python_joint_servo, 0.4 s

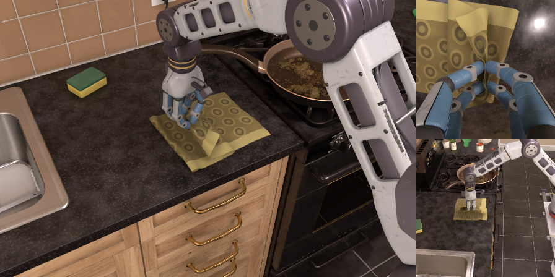R joints -11 36 85 0 58 -93, 899 116 84, 0 0 -100, -24 97 0, 0, tips 18 -9 147, 18 6 147, -18 6 148, -18 -9 148. Torso joints 403. Base. Camera 196 469 772, 62 -37 -69, -50 -87 2
arm.servo_j([-0.189, 0.636, 1.487, -0.006, 1.019, -1.619])
arm.gripper.move(0.000)
arm.move_thumb(0.018, -0.009, 0.147)
arm.move_index(0.018, 0.006, 0.147)
arm.move_middle(-0.018, 0.006, 0.148)
arm.move_ring(-0.018, -0.009, 0.148)
torso.move(0.403)
base.move(0.000, 0.000, 0.000)

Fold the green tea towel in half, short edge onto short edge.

arm.servo_j([-0.331, 0.681, 1.406, -0.001, 1.055, -1.480])
arm.move_thumb(0.018, 0.026, 0.124)
arm.move_index(0.018, -0.039, 0.111)
arm.move_middle(-0.018, -0.041, 0.109)
arm.move_ring(-0.018, 0.039, 0.109)
